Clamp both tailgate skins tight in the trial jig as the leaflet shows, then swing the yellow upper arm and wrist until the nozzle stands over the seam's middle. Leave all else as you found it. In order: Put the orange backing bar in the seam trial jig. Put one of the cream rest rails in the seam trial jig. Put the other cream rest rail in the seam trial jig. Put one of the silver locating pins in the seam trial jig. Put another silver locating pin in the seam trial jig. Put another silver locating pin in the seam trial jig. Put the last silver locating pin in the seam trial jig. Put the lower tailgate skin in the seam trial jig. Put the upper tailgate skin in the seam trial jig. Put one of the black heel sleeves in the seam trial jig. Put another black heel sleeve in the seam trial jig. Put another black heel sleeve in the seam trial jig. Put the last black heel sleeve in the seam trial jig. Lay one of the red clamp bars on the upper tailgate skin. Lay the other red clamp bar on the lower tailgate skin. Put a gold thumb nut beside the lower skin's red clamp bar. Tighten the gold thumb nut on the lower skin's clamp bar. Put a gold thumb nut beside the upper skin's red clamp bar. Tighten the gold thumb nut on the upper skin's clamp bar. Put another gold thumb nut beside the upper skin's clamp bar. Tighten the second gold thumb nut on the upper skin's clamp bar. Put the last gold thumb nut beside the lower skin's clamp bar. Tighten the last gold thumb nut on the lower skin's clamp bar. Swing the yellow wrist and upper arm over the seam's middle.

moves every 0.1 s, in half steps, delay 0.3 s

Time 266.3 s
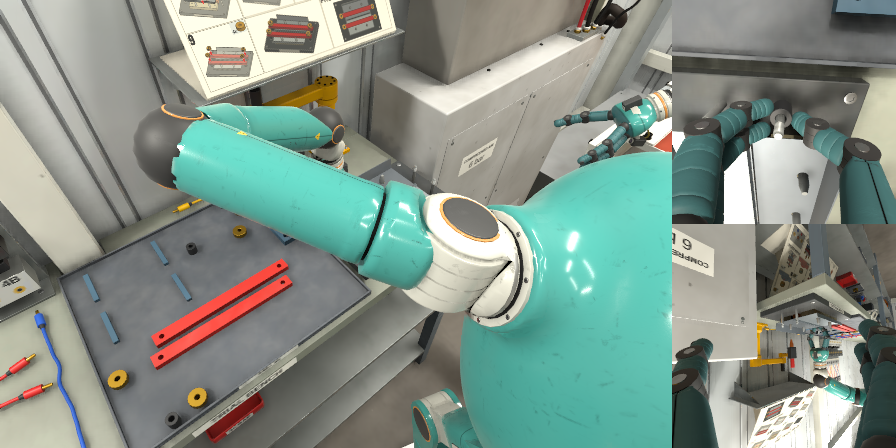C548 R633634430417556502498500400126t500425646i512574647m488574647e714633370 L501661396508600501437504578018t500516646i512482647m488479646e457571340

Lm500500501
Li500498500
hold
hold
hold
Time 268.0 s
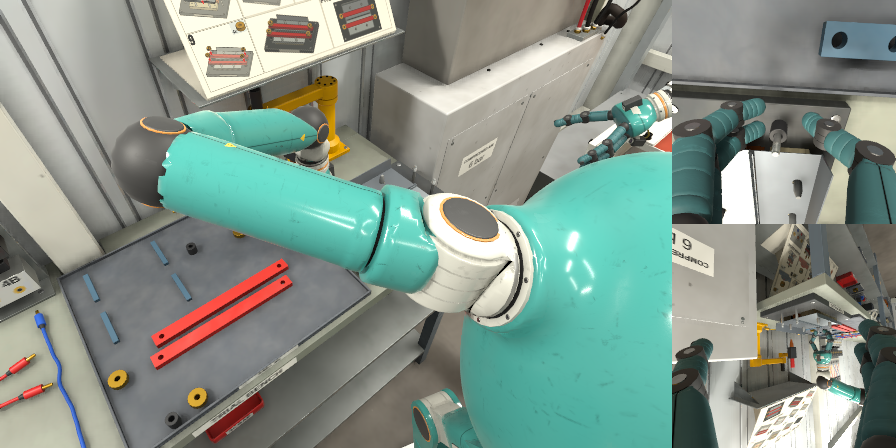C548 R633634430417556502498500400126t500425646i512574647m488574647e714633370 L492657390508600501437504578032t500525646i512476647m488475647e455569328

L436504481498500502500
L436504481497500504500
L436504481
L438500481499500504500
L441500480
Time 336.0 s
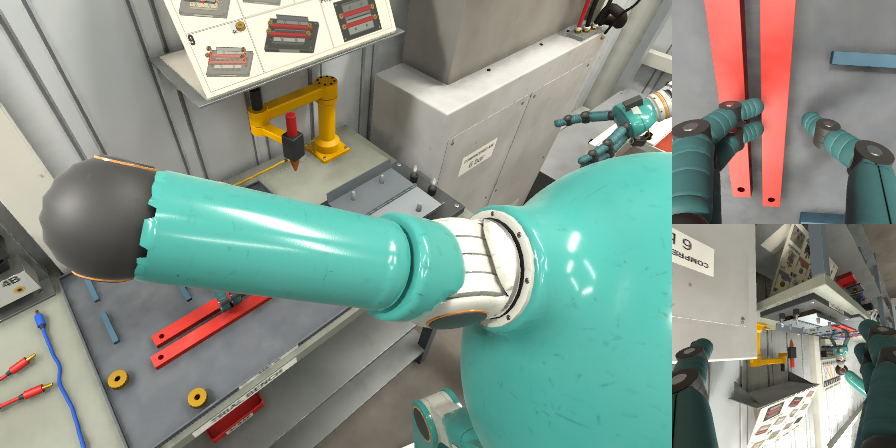C548 R633634430417556502498500400126t500425646i512574647m488574647e714633370 L448665352502600497437503578034t500525646i512474647m488474647e460557300

L495504505m500504499
Lm500504499
L497502506t500501500m500504499
L497502506
L497502506t500502500
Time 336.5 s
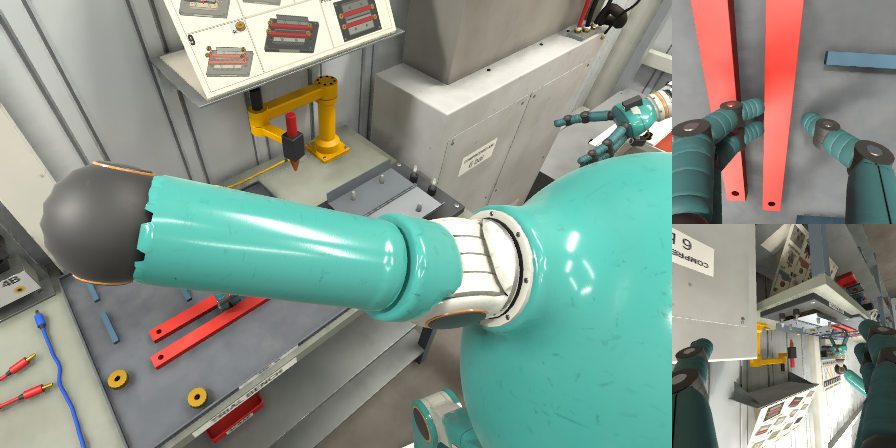C548 R633634430417556502498500400126t500425646i512574647m488574647e714633370 L446667353501600498437503578031t500524645i512476646m488476647e459559300

hold
hold
Lt500502501
Lt500502501
L500502498
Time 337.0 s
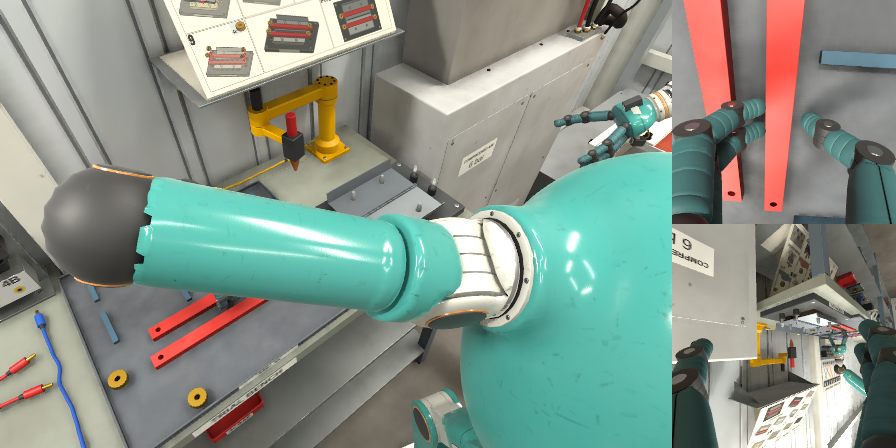C548 R633634430417556502498500400126t500425646i512574647m488574647e714633370 L446667354501600498437502578031t500525645i512476646m488476646e459560300

hold
L501504496t500502501
L501504494i500501500m500502500
hold
L501504496498500500500i500499500m500501500
Lt500501500
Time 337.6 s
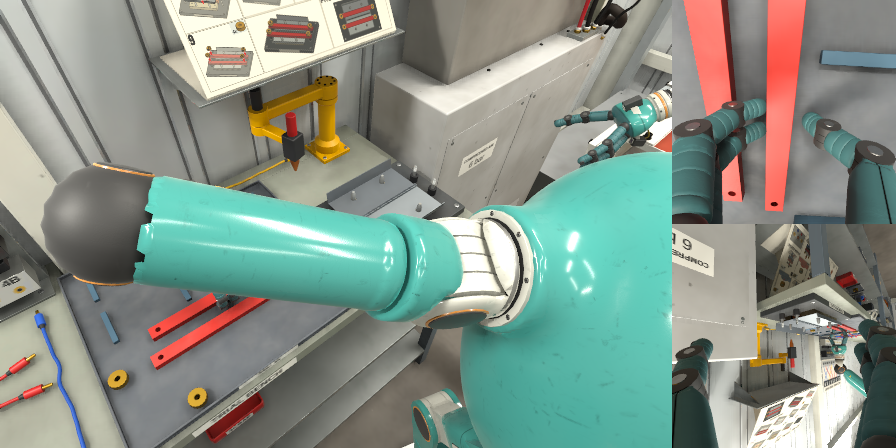C548 R633634430417556502498500400126t500425646i512574647m488574647e714633370 L446667354501600499437502578031t500526646i512477646m488477646e459559300

hold
Lt500495500i500504500m500504500
Lm500505500
Lt500494500m500500501
Lt500494500i500499500m500499500
Lt500494500i500499500
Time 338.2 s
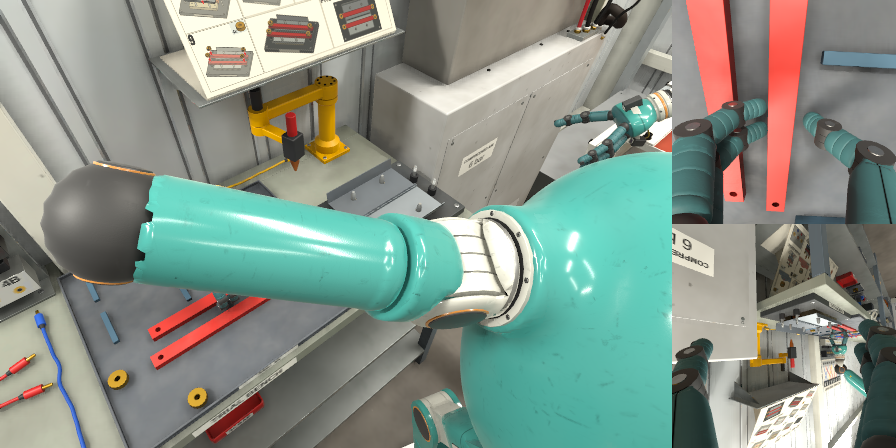C548 R633634430417556502498500400126t500425646i512574647m488574647e714633370 L446667354501600498437502578028t500524646i512478646m488479647e459559300

Lt500494500
Lt500494500
Lt500494500
Lt500495498i500504499m500504499
Lt500487494i500511497m500512496
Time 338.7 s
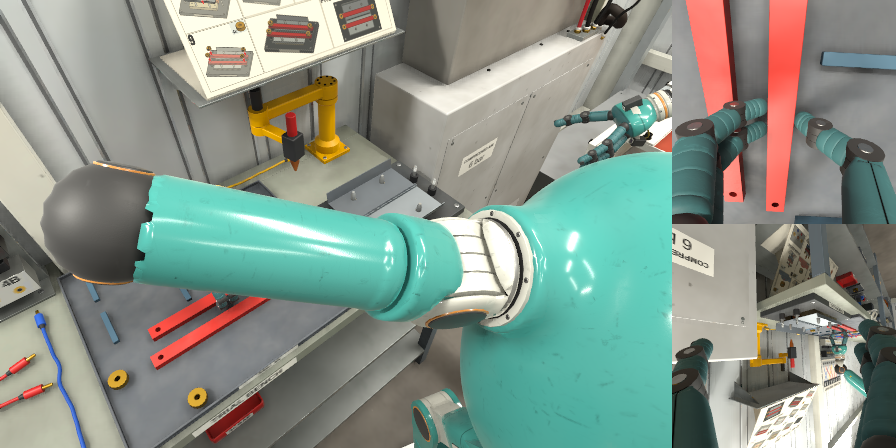C548 R633634430417556502498500400126t500425646i512574647m488574647e714633370 L446666354501600498437502578022t500516646i512477647m488477647e459559300

Lt500480490i500518494m500519494
Lt500478488i500519493m500519493
Lt500478488
Lt500478489
hold
hold
L503502496
L503500496
L503498496
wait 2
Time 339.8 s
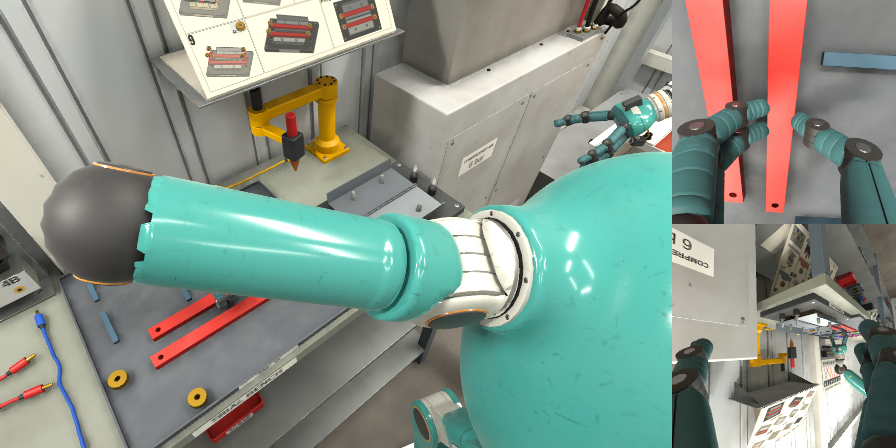C548 R633634430417556502498500400126t500425646i512574647m488574647e714633370 L446667353501600498437502578018t500515645i512480646m488480646e459559300

L502496500
L502492500
L500490500
L500486500
L500486500
L500486500
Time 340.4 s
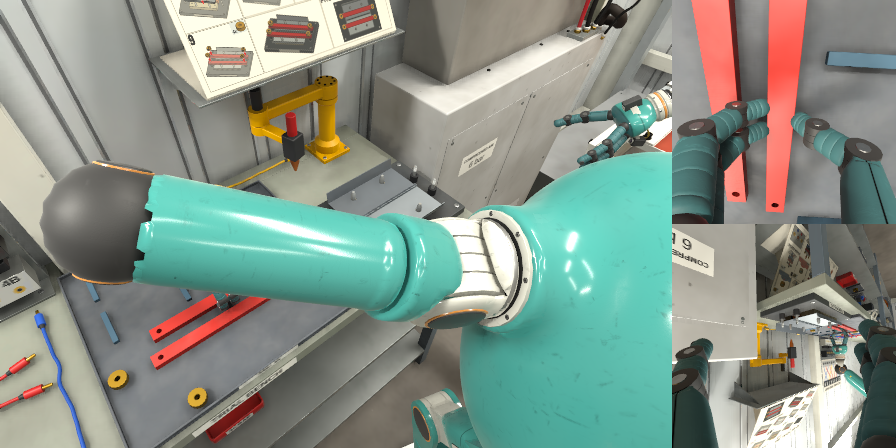C548 R633634430417556502498500400126t500425646i512574647m488574647e714633370 L447666353501600498437503578018t500515645i512480646m488479646e460558300

L500486500
hold
L502494500
hold
hold
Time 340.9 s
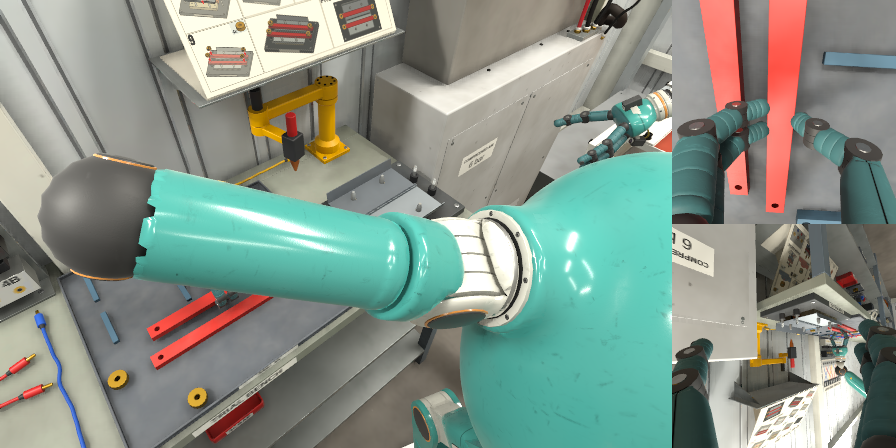C548 R633634430417556502498500400126t500425646i512574647m488574647e714633370 L447664353501600498437502578018t500515645i512480646m488479646e461556299

L500494500
hold
L500490502
L500486502
L500482502
L502482502
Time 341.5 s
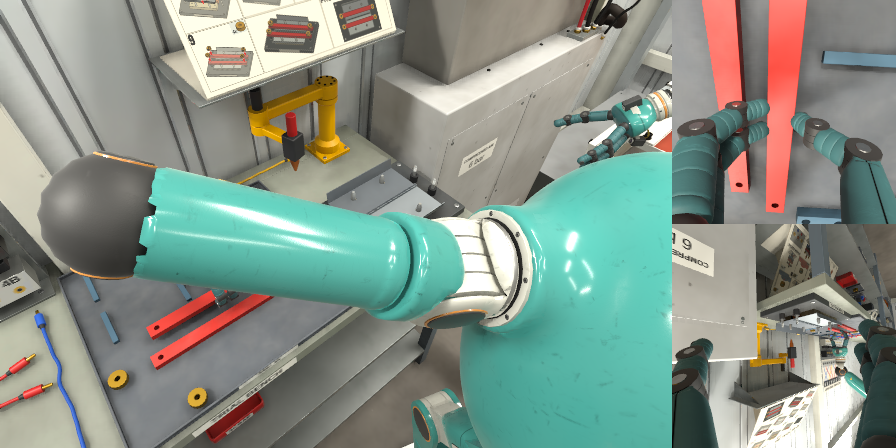C548 R633634430417556502498500400126t500425646i512574647m488574647e714633370 L447663353501600498437503578018t500515645i512480646m488479646e461556299

L504480503
L506480503
L509478506
L515476509
L516472511
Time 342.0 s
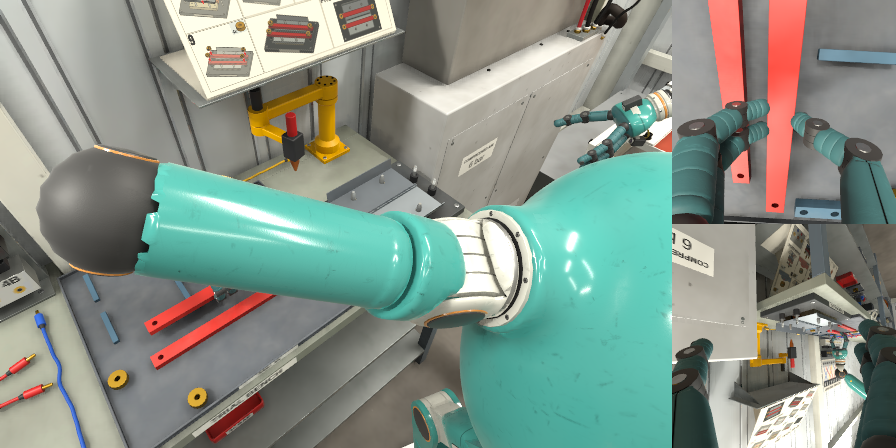C548 R633634430417556502498500400126t500425646i512574647m488574647e714633370 L447659354501600498437502578018t500515645i512480646m488479646e462554299

L518470513
L520472516
L519474518
L521480518
L527486521
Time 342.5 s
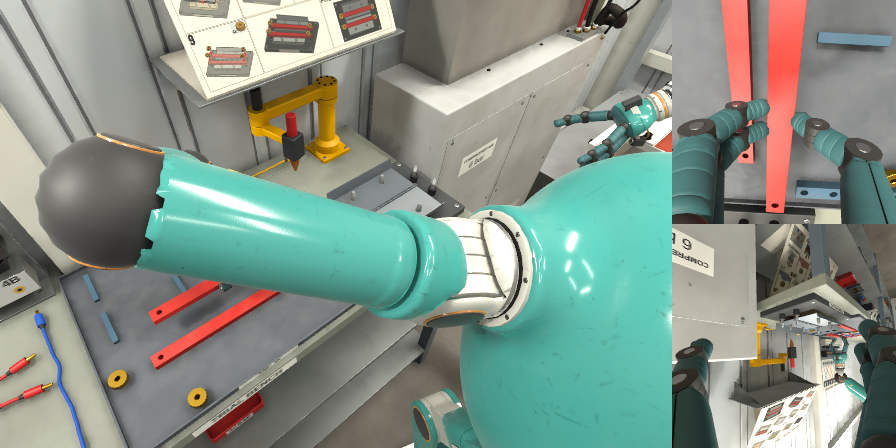C548 R633634430417556502498500400126t500425646i512574647m488574647e714633370 L452652357501600498437502578018t500515645i512480646m488479646e464551298

L530490526498500498500
L530490527
L530490527
L532492526
L532492524500498498500
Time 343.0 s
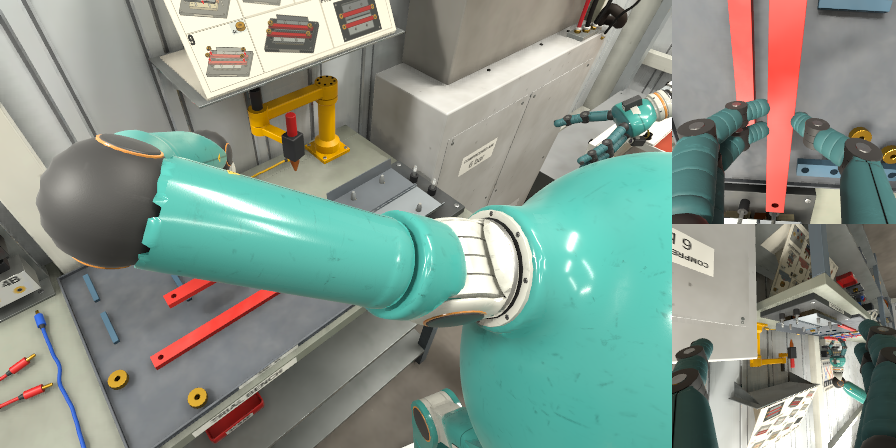C548 R633634430417556502498500400126t500425646i512574647m488574647e714633370 L458649363502600497437504578018t500515645i512480646m488479646e462554300

L534492526
L538492527
L540494529
L542496530
L544498530
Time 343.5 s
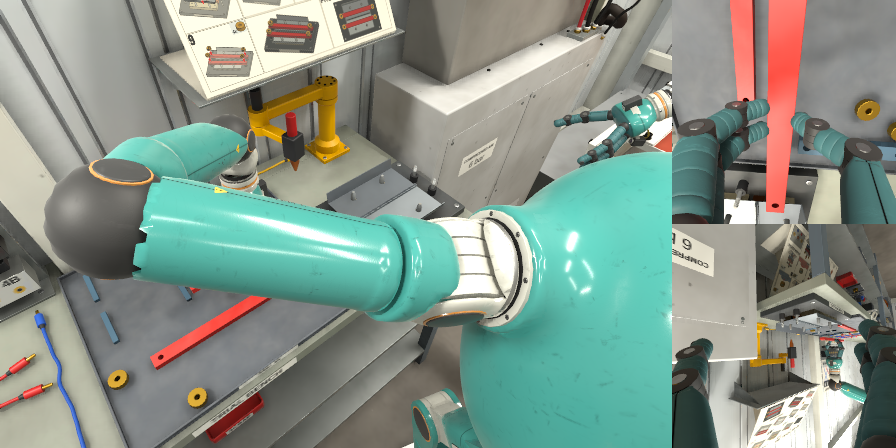C548 R633634430417556502498500400126t500425646i512574647m488574647e714633370 L468648371503600497437504577018t500515645i512480646m488479646e457564303

L543496532
L541496533e489560543
L539496531
L541496532
L542498530
